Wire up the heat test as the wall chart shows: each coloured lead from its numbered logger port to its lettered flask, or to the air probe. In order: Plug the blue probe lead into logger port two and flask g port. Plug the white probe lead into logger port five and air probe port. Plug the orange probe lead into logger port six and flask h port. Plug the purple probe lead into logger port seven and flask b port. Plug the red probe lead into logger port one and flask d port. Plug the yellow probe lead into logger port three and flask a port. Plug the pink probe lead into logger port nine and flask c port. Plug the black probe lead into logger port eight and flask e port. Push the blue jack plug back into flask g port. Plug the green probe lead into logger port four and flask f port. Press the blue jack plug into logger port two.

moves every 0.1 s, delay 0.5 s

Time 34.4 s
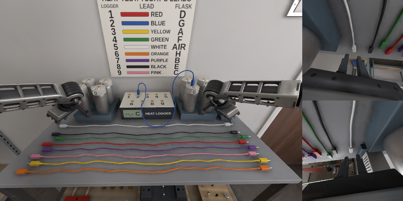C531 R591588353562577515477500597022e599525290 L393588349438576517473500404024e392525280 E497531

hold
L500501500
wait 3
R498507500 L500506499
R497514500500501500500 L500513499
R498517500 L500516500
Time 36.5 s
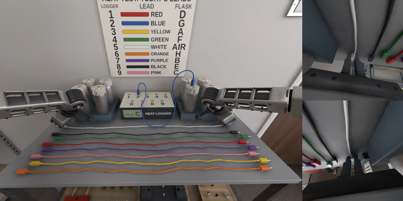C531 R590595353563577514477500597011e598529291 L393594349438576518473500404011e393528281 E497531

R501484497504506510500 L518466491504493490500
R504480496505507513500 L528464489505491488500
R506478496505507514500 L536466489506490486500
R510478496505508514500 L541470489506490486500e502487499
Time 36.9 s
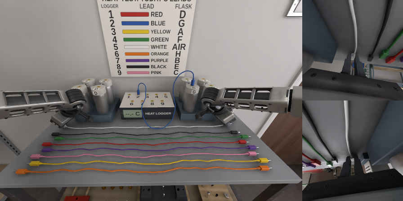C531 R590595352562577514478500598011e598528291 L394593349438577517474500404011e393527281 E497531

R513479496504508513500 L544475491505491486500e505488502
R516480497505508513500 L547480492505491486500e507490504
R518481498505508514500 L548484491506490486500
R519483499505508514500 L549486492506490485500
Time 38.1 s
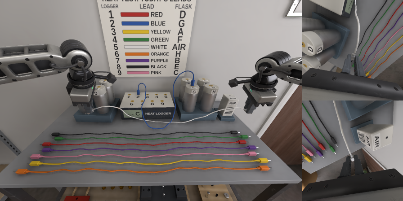C531 R604572349519596519517478596011e617524270 L442563338481595523519526405011e396516281 E497531

R492487514505508513500 L543495525506491486500
R488490513505508513500 L541497529507491486500
R487492511505508513500 L539498533507491486500
R486492511506508514500 L536500536507491485500
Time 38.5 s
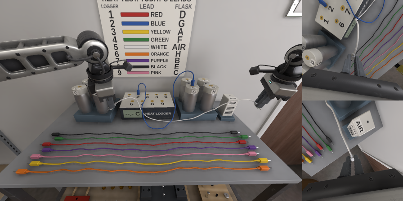C531 R612565351502597525533476591011e619525266 L463559341498596529538528412011e403514287 E497531

R485493512506508514500 L533501539507491485500
R485494512505508514500 L531501539507490486500
R486496513505508513500 L531501539507490486500
R488497515505508513500 L531502539507491486500
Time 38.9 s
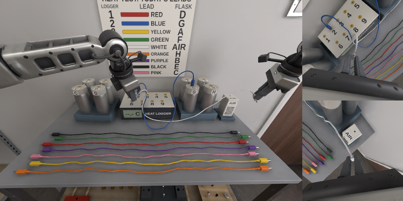C531 R611559356488594532546477586011e618524268 L480557349511592537553526419011e414516293 E497531

R488499516505507514500 L530503539507491486500
R490501516505507514500 L528505538507491486500
R493502516506508514500 L526509536507491487500
R497502514505508513500 L519514531506492489500
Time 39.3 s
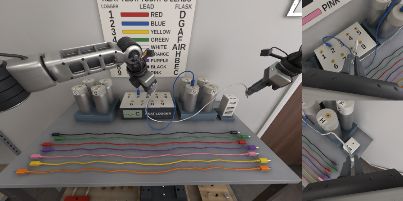C531 R604556361472586543562482576011e618526268 L497557367525584549571519432011e426520297 E497531

R499503512504507511500e501504497 L512517524504494492500
R499502509503504507500e500502498 L506515518503497495500
R498502506502502504500e499500502 L504511512
Re499500501 L502506506
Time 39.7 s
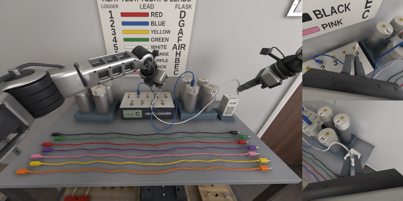C531 R599555367462577551572490569011e618528269 L509558381533574558581509442011e440526300 E497531

hold
hold
hold
hold
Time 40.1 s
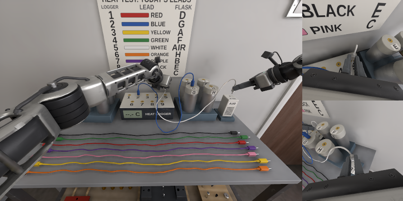C531 R598557373456566561580499559011e618531268 L517565394538564567587500451011e452533300 E497531

hold
hold
hold
hold
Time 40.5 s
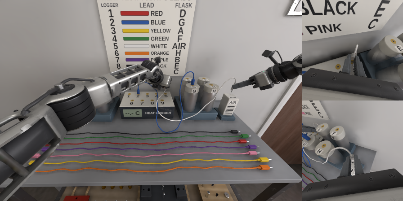C531 R597556374455564562581500559011e618529269 L517565395538564567587500451011e454533300 E497531

hold
R498502497 L502502497
R497504495 L504505495
R498505496 L503506497
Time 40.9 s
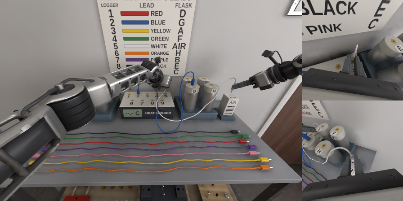C531 R597556374455565562581500559011e618529269 L517565395538564567587500451011e454533300 E497531

R499506499 L501507499
R499508500 L500508500
R500509500 L500509501
R501510500 L499511501
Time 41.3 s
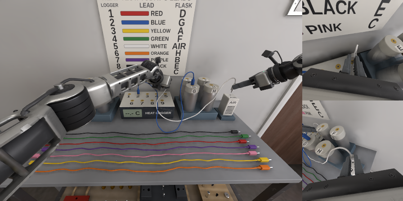C531 R597556374455565562581500559011e618529268 L518565395538564567587500451011e454533300 E497531

R501514499 L499515501
R500517500 L499518501
R500519500 L499521501
R500518500
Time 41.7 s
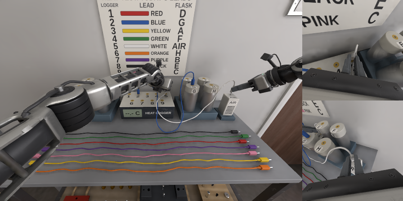C531 R596559373455565562581500559011e619530267 L518568394538564567587500451011e453535300 E497531

R500514501
R500508501 L500510501
R499502501 L500505502
R499500501 L500503502
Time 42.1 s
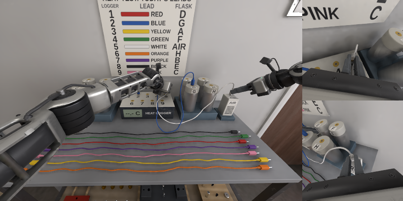C531 R597561373455563563581499559011e620532267 L518571394538563568587500451011e453537300 E497531

hold
hold
L500501501500500500500
hold
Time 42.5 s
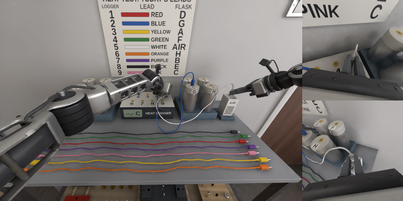C531 R597562373455563563581499559011e620532267 L518572395539562569587500451011e453537301 E497531

hold
hold
L500500500
hold
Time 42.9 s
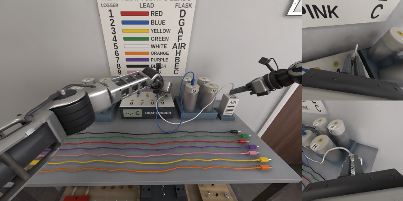C531 R596562373455564562581500559011e619531267 L518571394538563567587500451011e454536300 E497531

hold
hold
R500500500500500501514 L500500500500500500514
R500500500500500501511 L500500500500500500511
R500501500500500500500
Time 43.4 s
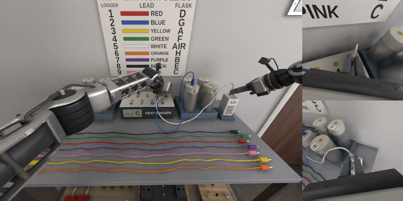C531 R596562373455565562581500559011e619531267 L518572394538563567587500451011e453536300 E497531

hold
R501500499 L499499499
R503497497 L496496493499500501500
R505494493500500499500 L489492486499500502500
R507492486498498496500 L479489477498501504500
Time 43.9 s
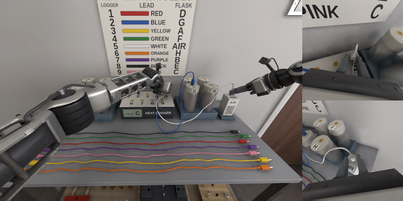C531 R596562373455564562581500559024e619531267 L518572394538563568587500451022e453536300 E497531

R508492480497496493500 L470490470496504507500
R507494475495495490500 L462492466493506510500
R504498473493493487500 L458496466492507512500
R501500472492493486500 L457499466491508514500
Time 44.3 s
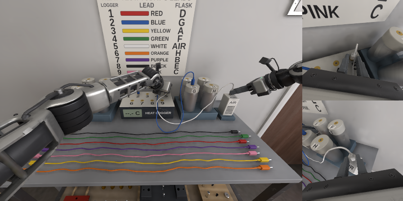C531 R596562372455565562581500559022e619531266 L518571393538563567587500451022e451536300 E497531

R500502472493493486500 L457502466491509514500
R498503472493493486500 L457503465491509514500
R496504472493493486495 L457503466491508514495
R496505473493493486500 L457502466491508514500
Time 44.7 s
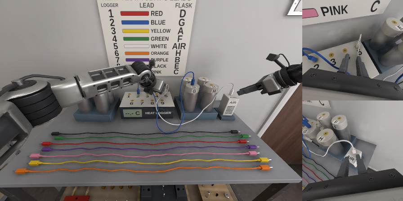C531 R600558364459571557578495563022e622529262 L506567381534571562584506447022e432530300 E497531

R497506473492493486500 L456502467491508514500
R496506473492492486500 L456502468491508514500
R495506474493492487500 L456501468490508514500
R495507474493493487500 L457501467490508515500
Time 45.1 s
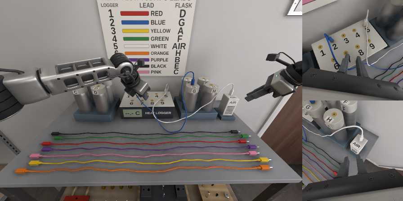C531 R600559354468583546570488571022e623528257 L490566368527582551577514437022e416526295 E497531

R495507474492493486500 L457502467491508515500e480490483
R495507474492493486500 L457503467491508514500
R495507474493493486500 L457503467491508514500
R495508474493493486500 L457503467491508514500
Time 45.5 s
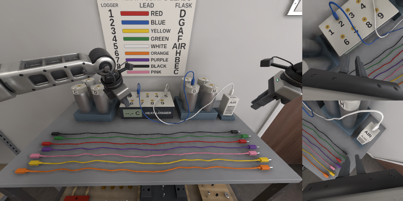C531 R598561340485593533557481580017e624528255 L469567352513592537564521426017e404522289 E497531

R494510475492493486500 L457504467491508514500
R494510476492493486500 L457504468491508514500
R494511475493493486500e499496502 L457504468491508514500
R495512474493493487500 L457504467491508514500
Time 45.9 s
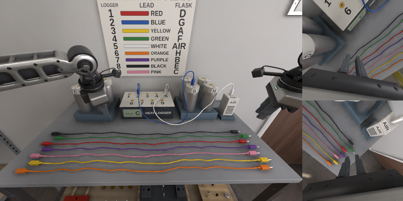C531 R596564330499597523545480587017e625528254 L452568340498597526552523418017e395519281 E497531

R496513475493493487500 L457505467491508514500
R496516477492493486500 L458508468491508514500
R495517479492493486500 L458511469491508514500
R496519481492493486500 L459515471491508514500
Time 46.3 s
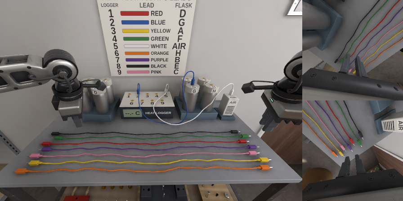C531 R594568318521597512530482594017e624528254 L432569324478597514535521409017e386519273 E497531

R498521484493493486500 L462520474492507514500e489508478
R500521490493493487500 L470524479492507514500
R501519495494493488500e491499519 L478524485493507512500
R501515498495495491500e491496517 L487521492494505509500
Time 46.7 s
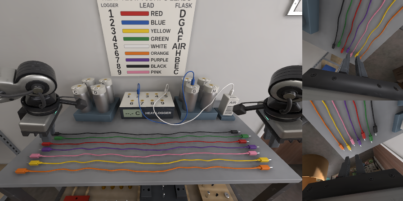C531 R592574307539592506516487598017e624528256 L413572310460592506520515403017e379521262 E497531

R501509500497498495500e495498510 L495516497497503505500
R501505500e499499503 L499509500499501502500
hold
hold
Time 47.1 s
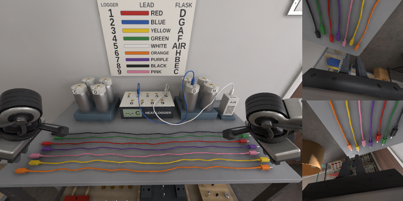C531 R591582301557582502504496600017e621529263 L398580299443582501507506400017e374525253 E497531

hold
hold
R500506501 L500506501
R499512502501499500500 L500512502
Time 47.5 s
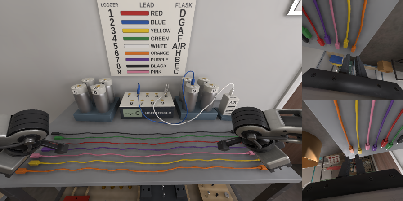C531 R591587300564576500499501600017e618528268 L394587297436577500501501400017e374527254 E497531

R500515501 L500514502
R500513500 L500513501
R500508500 L500509500
R500504500 L500505500
hold
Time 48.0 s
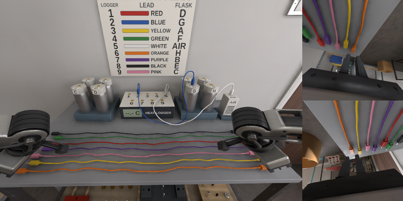C531 R591588300564577500499500600017e618528268 L394588297436577500501501400017e374528255 E497531

hold
R500500500500500500483 L500500500499500500483
hold
hold
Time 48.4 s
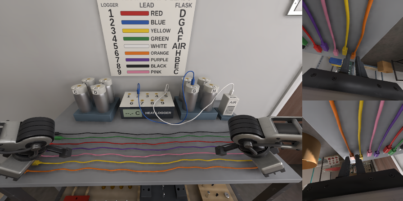C531 R591593300564577501498500600017e618530269 L394593297436576500501500400017e375529256 E497531

hold
R499499500 L500498500
R498495500500501501500 L502493501501499499500
R497488501501502503500 L506486502502498497500
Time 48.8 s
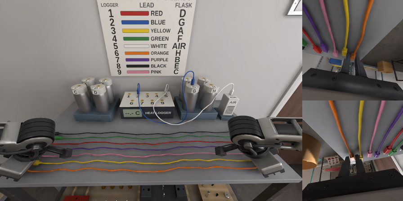C531 R591593300564577502498500600017e618530269 L394594297436577500501500400015e375529256 E497531

R496480505504504507500 L512478506504496493500
R494475509506506511500 L518473511506494489500
R491471514507507514500 L523472518507493486500
R490469519507507515500 L528474524508492485500
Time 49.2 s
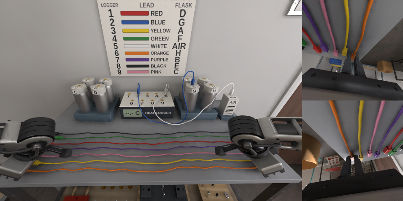C531 R591593300564577501498500600011e618530269 L394593297436577499501500400011e375529256 E497531

R491470522507508515500 L531476529508492485500
R492472525508508515500 L532479531508492485500
R492474527508508515500 L532481532509492485500
R493475528508508515500 L532483533509492485500
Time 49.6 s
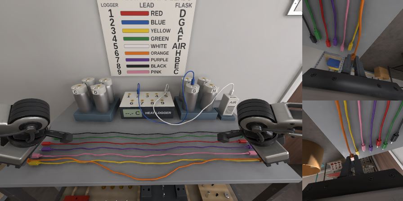C531 R589586302556583502504495600011e620528265 L399585300444583500507505400011e374527255 E497531

R493476528508508515500e499492500 L531484533508493485500e511491515
R494476529508507515500 L530484532508493485500
R495476530508507515500 L530485532509492485500
R495478531508508516500 L531487532509492484500
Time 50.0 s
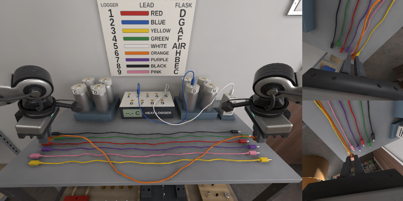C531 R585571313534594507520485597011e621525262 L413573313466594506523514404011e378522261 E497531

R495479531508508516500 L530488532509492485500
R495480531508508515500 L529487532509492485500
R495480530508508515500 L529488533509493485500
R495480530508508515500 L530490533508493485500
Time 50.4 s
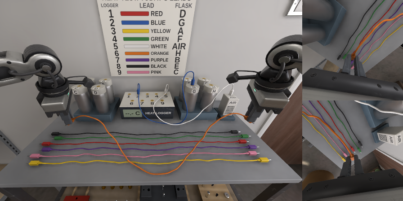C531 R582561326513598515535481592011e620522263 L427566328486598515538519409011e383519268 E497531

R495479530508508515500 L530490532508492485500
R495479530508508515500 L530490531509492484500
R495481529508508515500e496498506 L529490531509492485500
R495482530508508515500e496497505 L529491531509492485500e512503511
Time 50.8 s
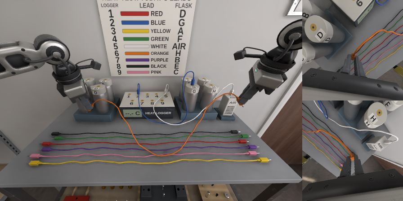C531 R580553337495597525548480585011e619521265 L438561340503597525551520416011e387519274 E497531

R495484531508508515500 L529493532509492485500e512505511
R493487531508508515500 L528497532509492485500e512508511
R492495529508508515500 L527505529509492485500
R492502526508507515500 L523512526509493485500
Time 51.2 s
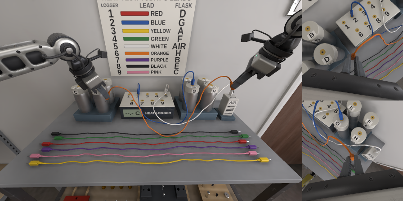C531 R577543352476589539564485575011e617520268 L453556356523589540566516427011e393521280 E497531

R492509520507506513500 L515519518507494488500
R493512514505505509500 L508524510505495491500
R493511509503503505500 L504522505
R494508506 L502516504
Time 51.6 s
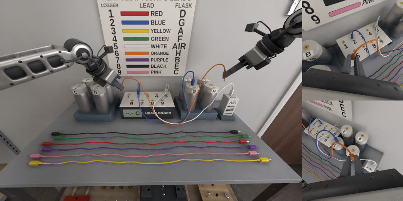C531 R575537364464579550574491567011e615519272 L464554368535578552576509435011e398523285 E497531

L501508503500500500500
R499501501
R500500500
hold
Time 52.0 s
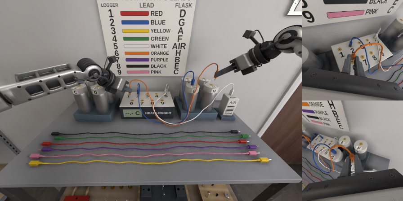C531 R572540373455566561580500559011e615524272 L471561376542565563582501443011e400530287 E497531

hold
R498502497 L503502496
R497505494 L505504493
R498507495 L503506495
R499508498 L501507499
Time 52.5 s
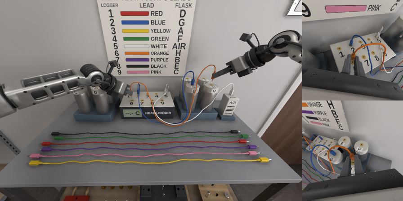C531 R570542374455564562581500559011e615525273 L472565377543564564583500444011e401533288 E497531

R499509499 L500508500
R500509500 L500509500
R500512500 L500511500
R499516500 L500515500
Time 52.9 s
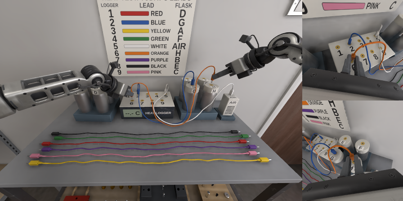C531 R569543373455564562581500559011e615525272 L473567375543564564583500444011e401533288 E497531

R499517500 L500518499
R499520500 L500520499
R499519500 L500519499
R499516500 L500515499
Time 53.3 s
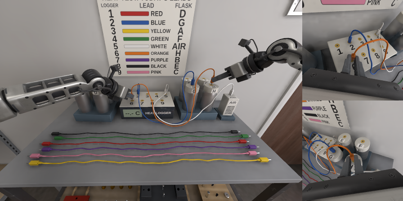C531 R569546373455564562581500558011e616526272 L473570376543564564583501444011e400534288 E497531

R499510500 L500509500
R499504500 L500503500
R499502500 L500501499
hold
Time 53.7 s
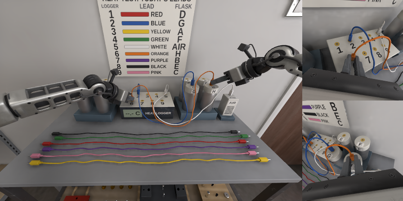C531 R570549373455562564581499558011e617528271 L473573376544562566583501444011e400537288 E497531

L500501499
hold
R499502499499499500514 L500501499499500500514
R499502499499499500511 L500501499500500500511
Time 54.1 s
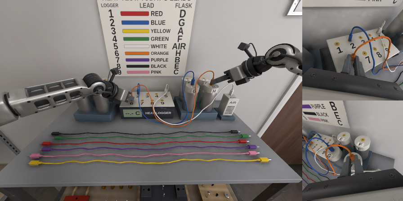C531 R570549373455563563581500558011e617528271 L473572376543563564583500444011e400536287 E497531

hold
hold
R501499500 L499499499
R503497498 L497495495
R505494494500500499500 L493491490499501501500e491491494
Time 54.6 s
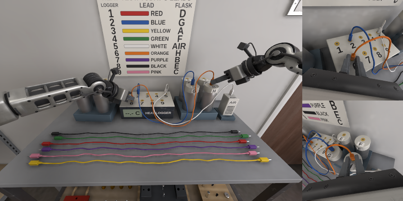C531 R569549372455564562581500559025e616528271 L473573375543564564583500444023e400536287 E497531

R508493488498498496500 L488488481498502504500
R511494483496496493500 L484487473496503508500
R513497479495494489500 L482488467493505511500
R514501476494493486500 L480490464492507514500
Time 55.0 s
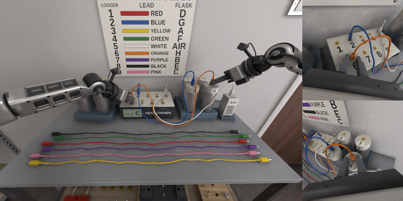C531 R569549372455564562581500559022e616528271 L473572375543564564583500444022e400536287 E497531

R513504475492492485500 L480493463491508516500
R511507475492492484500 L480495463491508516500
R511510476492492484500 L481496462491508516500
R511512477492492485494 L481497461491507516496
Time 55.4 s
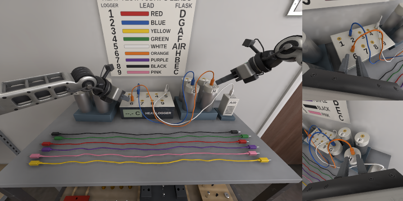C531 R573547366457570557578497562022e618526269 L467567366540570560581505441022e395532283 E497531

R511513478492492485500 L482498461490507516500e496486492
R510514478493492485500e501496497 L482498462490508517500e497484492
R510514479493492485500 L480497462491508517500
R510513479492492485500 L478497462491507516500
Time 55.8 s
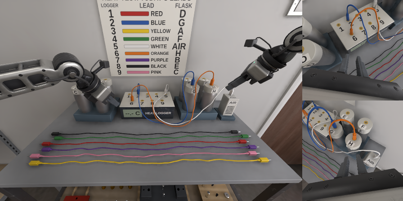C531 R578548357467582547570488571022e619524266 L460564352530582548573513433022e389525278 E497531

R509514480492492485500 L475500465490507516500
R508514480492492484500 L472502468490508516500
R509515480492493484500 L469504472491508516500
R509515480493492485500 L466506477491507516500
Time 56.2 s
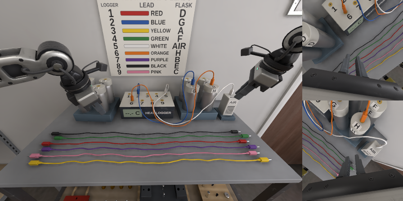C531 R583553347482592534557482580016e619523265 L452563335514593534561520423018e387519273 E497531

R509516481493492485500 L463508484491507517500
R508516481492492485500 L461509490491507517500
R507517482492492485500 L460510497491507516500
R508518483493493485500 L461511502491507516500e498501498
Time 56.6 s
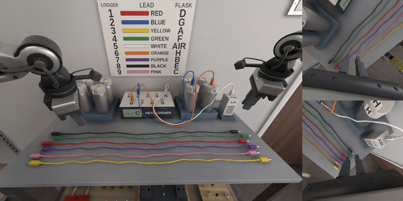C531 R587559338501598522542480588016e620523264 L441562320494597521547522414018e384516269 E497531

R508520485493493485500 L462514506491508516500e501495500
R507521486492492485500 L464517507491508516500e503496503
R506523488492492485500 L467522507492507516500e504502507
R506523490493492485500 L472526507492507516500
